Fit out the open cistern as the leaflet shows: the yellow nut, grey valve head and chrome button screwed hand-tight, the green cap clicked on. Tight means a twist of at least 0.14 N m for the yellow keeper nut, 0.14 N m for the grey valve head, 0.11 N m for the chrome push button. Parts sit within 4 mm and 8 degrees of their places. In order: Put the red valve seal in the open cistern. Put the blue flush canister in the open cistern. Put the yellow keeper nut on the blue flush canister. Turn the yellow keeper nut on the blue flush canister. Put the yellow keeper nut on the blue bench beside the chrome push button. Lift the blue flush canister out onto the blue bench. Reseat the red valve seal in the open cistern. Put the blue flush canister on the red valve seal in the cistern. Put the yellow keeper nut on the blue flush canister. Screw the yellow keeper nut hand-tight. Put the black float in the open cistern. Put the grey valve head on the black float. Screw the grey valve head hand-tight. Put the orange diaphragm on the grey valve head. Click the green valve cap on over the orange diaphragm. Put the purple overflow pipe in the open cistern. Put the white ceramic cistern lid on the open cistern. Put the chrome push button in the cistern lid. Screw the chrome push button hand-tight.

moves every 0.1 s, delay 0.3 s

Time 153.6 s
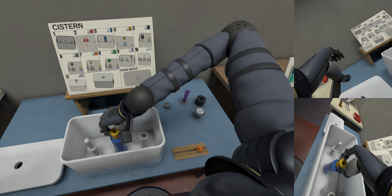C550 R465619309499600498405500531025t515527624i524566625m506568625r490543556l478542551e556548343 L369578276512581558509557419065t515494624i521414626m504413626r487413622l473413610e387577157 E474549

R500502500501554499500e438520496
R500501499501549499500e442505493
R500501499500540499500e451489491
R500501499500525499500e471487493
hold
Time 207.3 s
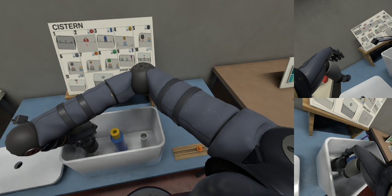C550 R437624305496600494551507586030t515524624i524569626m506570625r490542556l478542551e494567326 L369578276512581558509557419065t515494624i521414626m504413626r487413622l473413610e387577157 E474549

R500500501500499500500t500510498i499495499m500496499r500501500
R501500501500498500500t500500501i500499500m500499500r500499500
R501500500500494500500t500499500i500502500m500502500r500499500
R500500500500489500500t500498500i500503500m500503500
R500498500500477500500t500497499i500504500m500504500
R500495500499460500500t500493500i500507500m500507500r500500502l500499501e519491515
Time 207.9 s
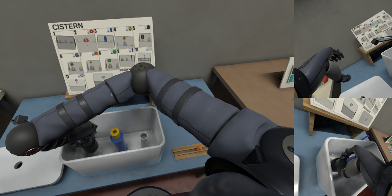C550 R437624305497600494548507587033t516522625i524570626m506570625r490542556l478542551e494566326 L369578276512581558509557419065t515494624i521414626m504413626r487413622l473413610e387577157 E474549

R500493500499449500500t500495500m500505500r500498503l501497503e528490520
R500493501500445500500r500499506l500499504e532485521
R500495500500444501500r500499504l500499503e536481521
R500497499500444500500l500501504e538484519
R500499499500445500500r500500502
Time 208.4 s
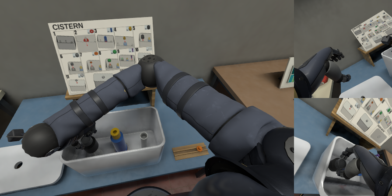C550 R437622305501600492486508599047t515516625i524578626m506578625r490540559l478540553e504561334 L369578276512581558509557419065t515494624i521414626m504413626r487413622l473413610e387577157 E474549

R500500500499445500500r500500502l500500502e538490514
R500500500499447501500r500500502l500500501
R500499500499452501500r500500502e524488506
R500500500499457500500r500500502l501500501
R499500500499460500500l501499502
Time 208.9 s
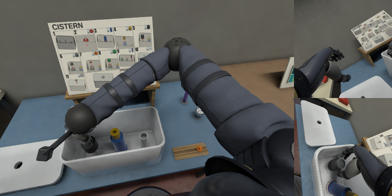C550 R437621305508600498408508539048t515515625i524578626m506578625r490540564l478540558e523554341 L369578276512581558509557419065t515494624i521414626m504413626r487413622l473413610e387577157 E474549

R498501499499461500500l500499501
R497501498499462500500m501504501l500499501
R497501497499461499500e495525499
R497501497499459499500m501506500e490543496
R498501498499457499500m501505500
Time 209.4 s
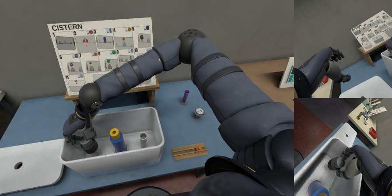C550 R437621305506600504407507464046t515515625i524578626m506574625r490540566l478539559e527552342 L369579276511581558508557419065t515494624i521414626m504413626r487413622l473413610e386577156 E474549

R500501499500452498500m500504500
R501501499500446499500m500499500
R501504498500444499500
R500507499500446499500
R500507499500453499500
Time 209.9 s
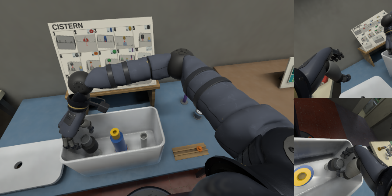C550 R437621305502600507463508408049t515515625i524578626m507580626r490540566l479539560e516566338 L369578276512581558509557419065t515494624i521414626m504413626r487413622l473413610e387577156 E474549

R501505500500464499500e471496485
R501502500500480499500
hold
hold
hold
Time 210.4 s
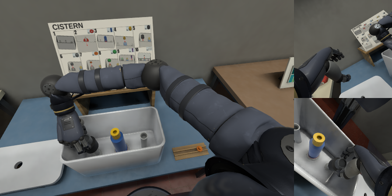C550 R437624305497600506543507410048t515515625i524578626m507579626r490540566l479539560e501567330 L369578276512581558509557419065t515494624i521414626m504413626r487413622l473413610e387577157 E474549

R500501500500502500500t500506500i500493500m499494500
R500501500500503500500t500512500i500487500m499488500
R500500500500504500500t499512500i500487500m500488500
R501499500500504500500t499510500i500496500m500494500
R500500500500507500500t500506498i499495498m500497498l500500499
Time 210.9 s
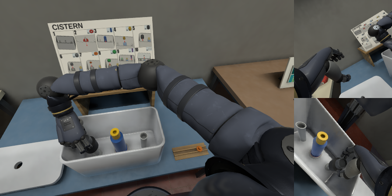C550 R437624305497600506543507410041t516519625i524574626m506575626r490540566l479539560e501567330 L369578276512581558509557419065t515494624i521414626m504413626r487413622l473413610e387577156 E474549

R500500500500513500500t502518495i498490497m500492496r500501498l501500497
R500500500500529500500t504528490i498485495m499486494r500500497
R500500500500544500500t504530489i498484495r500500497l501500497e534501517
R500499500500552500500t504531489i497483495m499485494r500500497l501500497
R500499500500553500500t504530490i497483495m500485495r500500497
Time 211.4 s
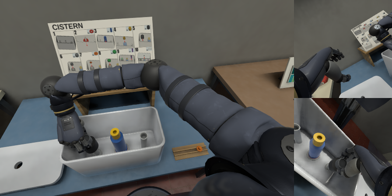C550 R437624305498600507527507404031t515523625i524569626m506570625r490540565l479539558e506569333 L369578276512581558509557419065t515494624i521414626m504413626r487413622l473413610e387577156 E474549

R499499500500552501500r500500497l500500498
R499499501500550501500r500500497l500500498e531486511
R500499501500546501500
R500499501500543500500r500501498l500501498e515486505
R500499500500542500500e510506501
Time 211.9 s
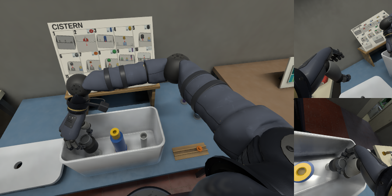C550 R437624305505600506438508422029t515524624i524568625m506569625r490540560l479539554e525566341 L369578276512581558509557419065t515494624i521414626m504413626r487413622l473413610e387577156 E474549

R498500501500544499500e505515499
R498500502499545498500t510528490m498483492r499501499l500501499
R498500502500548498500
R499500501500552498500
R500499500500554499500t503530490i497482495m500486495r500501499l500501500
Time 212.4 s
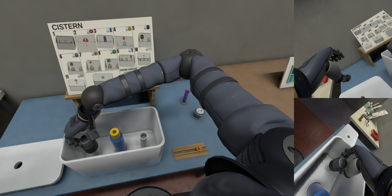C550 R437625304506600501401506489029t513525624i525569626m506570626r491541557l479540552e530568342 L369578276512581558508557419065t515494624i521414626m504413626r487413622l473413610e387577156 E474549

R500499500500554499500e463513486
R500500500500554499500
R500500500501555499500e459512480
R501500500501555499500e457492482
R501500501500554498500e460485483
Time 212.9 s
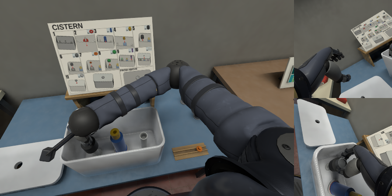C550 R437624305504600494433507574029t516524625i524568626m505568625r490542556l478542551e515575336 L369578276512581558509557419065t515494624i521414626m504413626r487413622l473413610e387577156 E474549

R502499501500549498500t510531489i497484495m500485494r500501499e467489483
R503499500500543499500e474486486
R505500500500529499500t519531489m499482493e484487492
hold
R507499499499504498500t510529489i497490496m497480492
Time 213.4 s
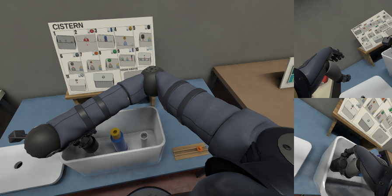C550 R436624305498600493520507598028t506525624i525565625m507571626r490543556l478542551e498570327 L369578276512581558509557419065t515494624i521414626m504413626r487413622l473413610e388577157 E474549

Rt498526491i497490496m498483494
R508499497
Rt496517493i498492497m499487495
R509499496499499499500t497508497i499496499m499494498
R509499496499497499500t500499500i501500500m499500500
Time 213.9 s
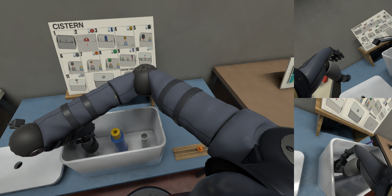C550 R436624305497600494538507592016t525534622i523561624m507569625r490543556l478542551e496568326 L369578276512581558509557418065t515494624i521414626m504413626r487413622l473413610e388577156 E474549

R508499496500497499500t500499500i500502500m499501500
R507499496500497499500t499498500i500502500m500502500
R505500497499494499500t497497500i499502500m500503500
R504500498499490499500t491488501i500510500m500509500r500499502l500499501
R503500498499480500500t487484502i499513500m499507500r500498506l501498505
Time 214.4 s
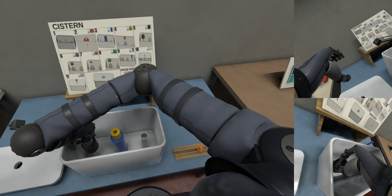C550 R436624305497600494535507593022t529531622i525565625m507571626r490543556l478542551e496568326 L369578276512581558509557419065t515494624i521414626m504413626r487413622l473413610e387577156 E474549

R503500499499469500500t484485501i499512500m499503500r500499505l500499503
R501500500500462500500t491493501i499504501r500499503l501498503
R500500500500461500500t497500500r500500502l501498503
R500500499500465500500t501503500i500498500r500500502
R500500500500471500500r500500502l500500502e521499511
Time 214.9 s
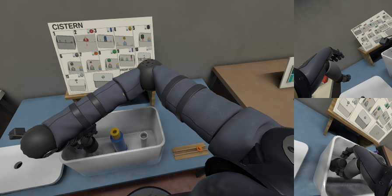C550 R437624305500600493500507600050t515514624i524579625m506579626r490541561l478540555e502564332 L369578276512581558509557419065t515494624i521414626m504413626r487413622l473413610e387577157 E474549

R500500500499481500500r500500502
R501500500499492500500r500500502l500500501
R500499500r500500502l500500501
hold
Rr500499501l500501501
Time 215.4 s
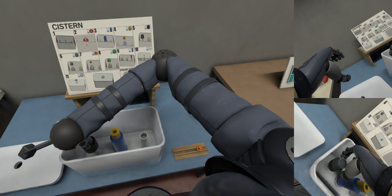C550 R437624305504600494451508587047t515516624i524577625m506578626r490541564l479539558e510562336 L369578276512581558509557419065t515494624i521414626m504413626r487413622l473413610e387577156 E474549

hold
Rt500505500i500494500m500494499
R500500500500502500500t500511500i500488500m500487499
R499500500500503500500t500511500i500488500m500488500
R499500500500504500500t500506500i500498500m500491500
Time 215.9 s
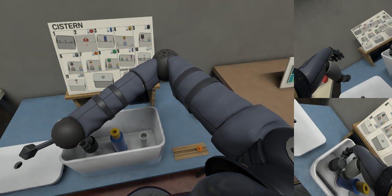C550 R437624305504600494450507587044t515517624i524576625m506577625r490540566l478539560e510562336 L369578276512581558509557419065t515494624i521414626m504413626r487413622l473413610e387577156 E474549

R500500500500505500500t501507499i499498499m500499499r500500499l501500499
R501501499500507500500t503519495i499492497m500495496r500500497l501500497
R501501499500513500500t504529490i498487496m500489494
R500500500500522500500i498486496r500500497l500500497
R500500501500529500500t506529491i498484496m499485495r500500497
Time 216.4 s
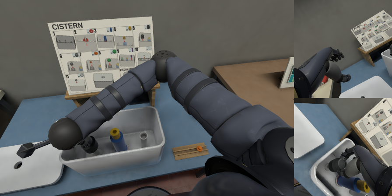C550 R437624305503600493458507591032t514523624i524569625m506570625r490540565l479539558e508563335 L369578276512581558509557419065t515494624i521414626m504413626r487413622l473413610e387577157 E474549

R500500501500533500500t508528491r500500497l501500498
R502499501500530500500t511528491m499484495r500500497l501501498e484510488
R503499500500517499500t514529491r500500497l500501498
R504500500500506499500
Rt518529491m498483494r500501498l500500498
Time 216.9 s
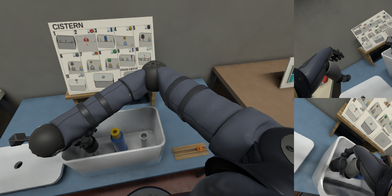C550 R436624305499600492505508600029t507525623i525566625m507571625r491540560l479540554e501569330 L369578276512581558509557419065t515494624i521414626m504413626r487413622l473413610e387577157 E474549

hold
Rt513519495i497492498m499488496
R504499500t495505499i500499500m501497500r500499501l500500501
R505498500t490498499i501502500m501501500
R505498500t490497499i500503500m500502500
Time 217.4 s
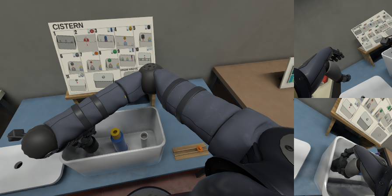C550 R436624305499600493510507599027t517525624i525565625m506571625r491541557l479540552e500570329 L369578276512581558509557419065t515494624i521414626m504413626r487413622l473413610e388577156 E474549

R504494501500500500500t493497499i500503500m500503500
R503482502501497501500t498496500i499506500m500505500r500500501l500500501
R503472505501490502500t504493501i499509500m500506500r500500502l500499503e509475510
R509471512502479504500t506495501i498507500m499503500r499501505l500499504e526461520
R516475520503469506500t506498501l500499504e547464527
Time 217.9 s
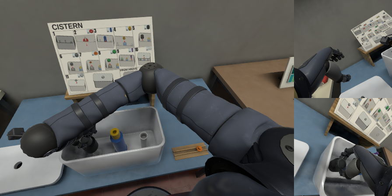C550 R437621305499600493509507599038t506520623i526571625m507575626r491540559l478540553e500568330 L369578276512581558509557419065t515494624i521414626m504413626r487413622l473413610e387577156 E474549

R524478523502464506500t504500500r500500502l501500503e562475527
R529480522501464505500r500500502e573488523
R532481520501465504500r500500502l500500501e579495516
R535482519501465502500t501500500r500500502l500500501e583494508
R539484517501467501500e582492499
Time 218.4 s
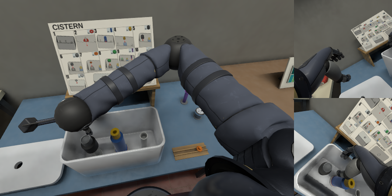C550 R446608315493600495456502590047t514516624i524577625m506578626r490540564l479539558e526553342 L369578276512581558508557419065t515494624i521414626m504413626r487413622l473413610e387577156 E474549

R542486515501469501500r500500501
R544489512501470500500
R544492510501472500500
R544495507501474500500
R544498505501476499500
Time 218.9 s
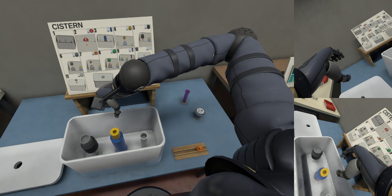C550 R467599323495600493413499549047t515516624i524577625m506578626r490540566l479539559e568550340 L369578276512581558508557419065t515494624i521414626m504413626r487413622l473413610e387577157 E474549

R545500503502476499500
R547503502502477499500
R549506500502477499500
R550510497502477498500
R552513495502477498500
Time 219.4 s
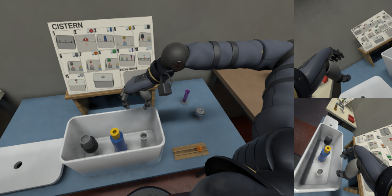C550 R491598325498600495400498506047t515516624i524577625m506578626r490540566l479539559e596552326 L369578276512581558509557419065t515494624i521414626m504413626r487413622l473413610e387577157 E474549

R553517494502477499500
R554521492501477499500
R555526490501477499500
R554530488501477499500
R552534487501478499500
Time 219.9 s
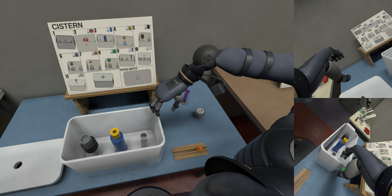C550 R519606323499600500406499465047t515516624i524577625m506578626r490540566l479539559e614554306 L369578276512581558509557419065t515494624i521414626m504413626r487413622l473413610e387577157 E474549

R550539486500479499500
R547543486499481499500
R542546487499483499500
R536550487500484499500
R529553489500487499500
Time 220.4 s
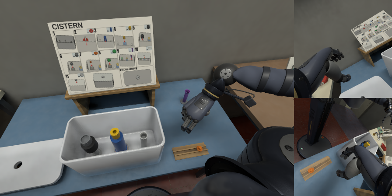C550 R546624316499600501426500433047t515516624i524577625m506578626r490540566l479539559e622553290 L369578276512581558509557419065t515494624i521414626m504413626r487413622l473413610e387577157 E474549

R521551492500490499500
R512543495500494499500
R506531497
R502515499
R500504500
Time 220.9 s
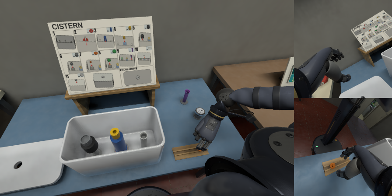C550 R560651311499600500442500419047t515516624i524577625m506578626r490540566l479539559e620554295 L369578276512581558508557419065t515494624i521414626m504413626r487413622l473413610e387577156 E474549

hold
hold
R500511500t500505500i500495500m500494499
R501520500499500499500
R501515500t500505500i500495500m500494500
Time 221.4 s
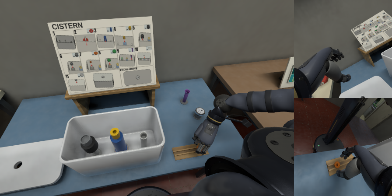C550 R560655311500600501442500419047t515516624i524577625m506578626r490540566l479539559e619556298 L369578276512581558509557419065t515494624i521414626m504413626r487413622l473413610e387577157 E474549

R500505500t500504500i500496500m500496500
Rt500504500i500497500
Rt500506499i499497499m500497499r500500499
Rt500503500i500496500m500496500r500501500
R499501500t500504500i500496500m500496500
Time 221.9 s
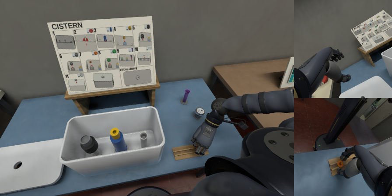C550 R561661311501600500442500419032t515523624i524570625m506570625r490540566l479539559e617558301 L369578276512581558509557419065t515494624i521414626m504413626r487413622l473413610e387577156 E474549

R499502500m500496501r500500501
R499502500t500504500i500496500m500496500
R500501500t500504500i500496500m500495500
Rt500504500i500496500m500495500
Rt500504500i500496500m500495500
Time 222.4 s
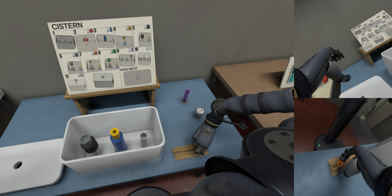C550 R560661311501600500442500419021t515529624i524565625m506564625r490540566l479539559e616558301 L369578276512581558509557419065t515494624i521414626m504413626r487413622l473413610e387577156 E474549

Rt500504500i500496500m500495500
Rt500499500i500495500m500500499
Ri500495500m500500499
Ri500495500
Ri500495500
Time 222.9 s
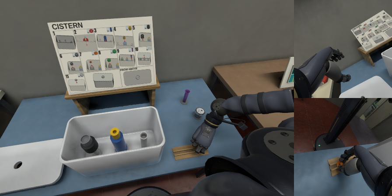C550 R560661311501600500442500419012t515532625i524558625m506560626r490540566l479539559e617558301 L369578276512581558509557419065t515494624i521414626m504413626r487413622l473413610e387577157 E474549

Rt500504500i499497500m500499500
Rt500508498i499497498m500497499r500500497l500500498
R500499501l501500497
R500488500t501507498i499496498m500497499r500500497
R499475500t502504500r500500497l501501497
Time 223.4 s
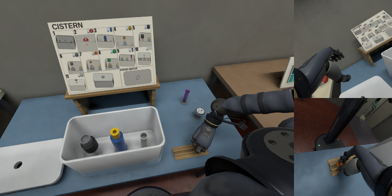C550 R560661311501600500442500419008t515533624i524554626m506558625r490540566l479539559e617558301 L369578276512581558509557419065t515494624i521414626m504413626r487413622l473413610e387577157 E474549

R494459501t502502500i499496499m500500501r500500497
R489450502499500500500r500501498l500501498
R487454502
R487465502498501500500t501504499i499495499m500499499
R492481502t501505499m500498499r499501499
